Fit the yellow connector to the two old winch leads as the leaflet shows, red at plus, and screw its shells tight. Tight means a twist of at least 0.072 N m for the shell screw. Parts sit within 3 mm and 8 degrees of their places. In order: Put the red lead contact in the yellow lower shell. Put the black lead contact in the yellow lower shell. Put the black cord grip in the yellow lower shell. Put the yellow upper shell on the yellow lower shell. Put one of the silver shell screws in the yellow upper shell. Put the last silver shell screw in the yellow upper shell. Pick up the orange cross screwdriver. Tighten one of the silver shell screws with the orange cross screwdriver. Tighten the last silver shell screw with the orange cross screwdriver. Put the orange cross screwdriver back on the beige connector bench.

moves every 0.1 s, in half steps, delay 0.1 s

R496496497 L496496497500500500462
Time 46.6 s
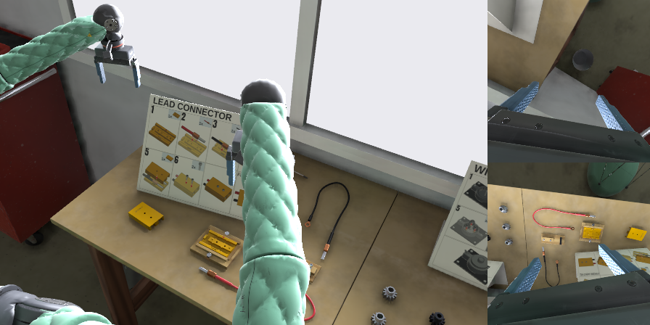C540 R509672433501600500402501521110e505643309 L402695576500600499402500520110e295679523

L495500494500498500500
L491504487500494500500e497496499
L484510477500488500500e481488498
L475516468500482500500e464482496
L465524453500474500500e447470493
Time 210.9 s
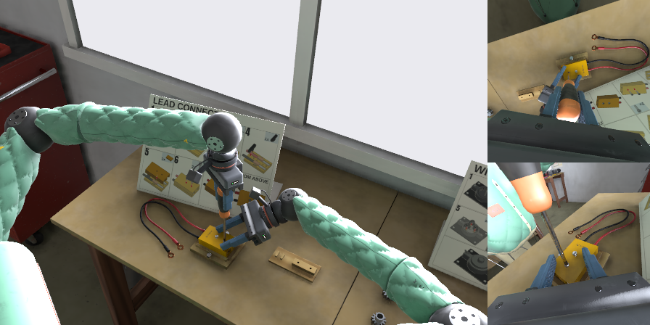C540 R486736452411540479477500597050e600689354 L490702449499600500449500586029e370667476

L496484500498452501500
R496502497 L496488497500408500500
L498496496500388500500e497458486
L499498498500384500500e495452482
R499500498 L497498499500380500500
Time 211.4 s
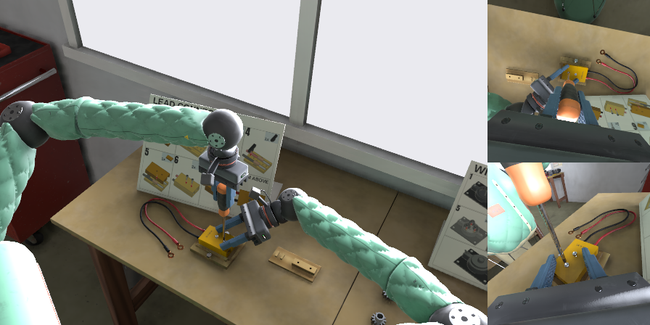C540 R485736451411540479477500597050e600689354 L490700449499600498412500548029e369661474

L498498501500380500500
R497502499 L497496499502380499500e498454479
L497496499502378499500e498450474
L496494497502380499500e500450473
L500496500500376500500e504450471
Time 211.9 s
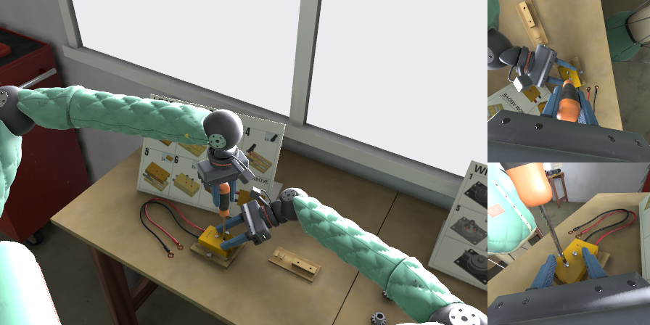C540 R485736452411540479477500597050e600689354 L490701448501600499416500446029e366647468

L498496501499376498500e506446468
L499498503500376500500e506446463
L495496498502372499500e506442459
L496496496502376499500e512442456
R498500496 L496494500500376500500e513440451
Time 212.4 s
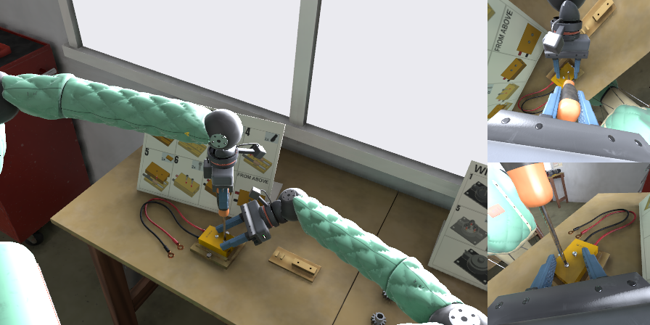C540 R486736452411540479477500597050e600690354 L491701448502600500511500401029e365631458

L497496499500376500500e518440446
L496496500500376500500e521442444
R497502499 L494494496502374499500e525440438
L495494498500374500500e529440434
L496496497500376500500e538444429
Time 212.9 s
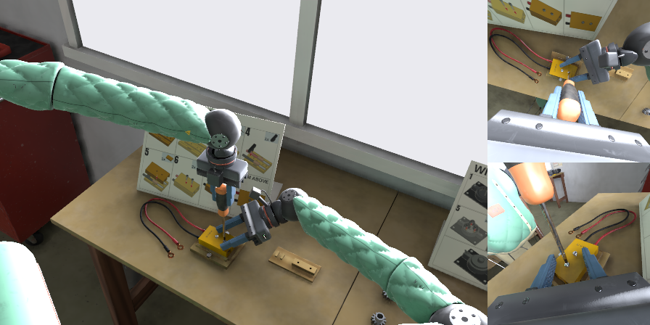C540 R486736451411540479477500597050e600689354 L491700449501600502594500466029e367614442

L499496498500374500500e546446423
L501498497501374502500
L501496497501398502500
L496496497502446499500
L496498497502484499500
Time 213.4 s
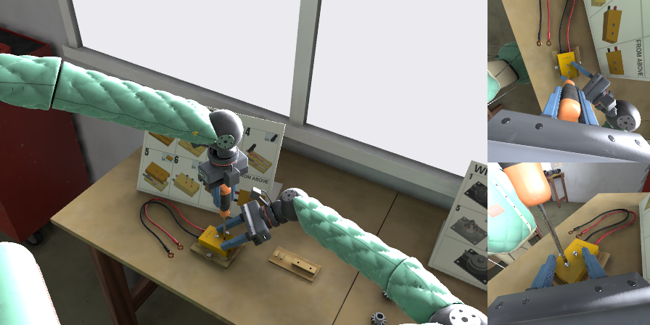C540 R486736451411540479477500597050e600689354 L492700449498600501578500562029e375599421

hold
hold
L496504497500512500500
L496512497500530500500
R497500499 L495510498500568500500
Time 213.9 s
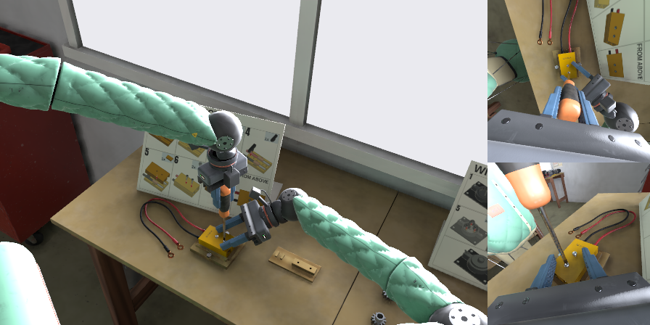C540 R486736451411540479477500597050e600689354 L491702449499600502580500560029e375598420

R497500499 L496504502498602501500
L496502500498622501500e476572599
R497502499 L496502502498628501500e481576595
L497502499498628501500e484578589
L496502500498628501500e489584586
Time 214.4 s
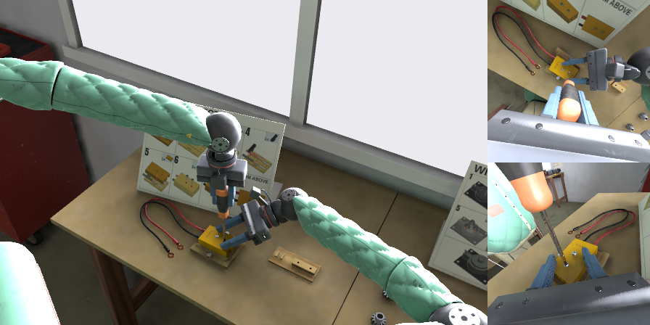C540 R486736452411540479477500597050e600689354 L492702449501600502596500471029e368610438

L496502500498628501500e493584580
R496500497 L496502500498626501500e499584574
L499502498499626503500e506582569
L499504498499628503500e511582562
R498502496 L497504499498628501500e510580555
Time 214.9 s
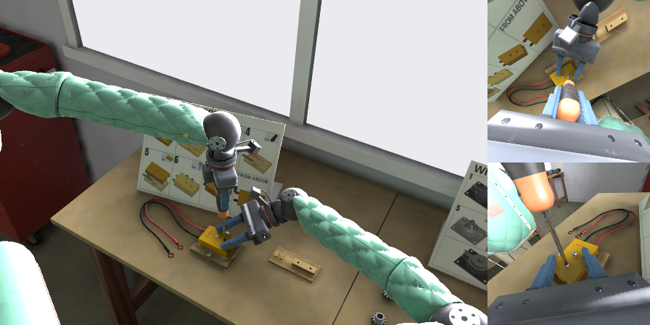C540 R486736452411540479477500597050e600689354 L491702448502600501526500403029e365628456

L496504497498626501500e510580551
L496504497498626501500e513580547
L496504497498620501500e516574541
L496504497498594501500
L497496499500500500500
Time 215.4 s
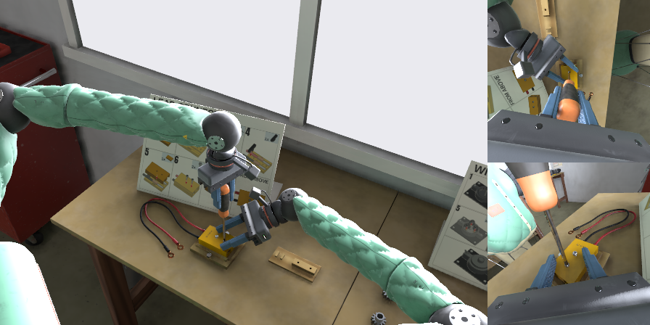C540 R486736451411540479477500597050e600690354 L490702449502600499420501440029e365644467

hold
hold
hold
hold
hold
L497500499500506500500
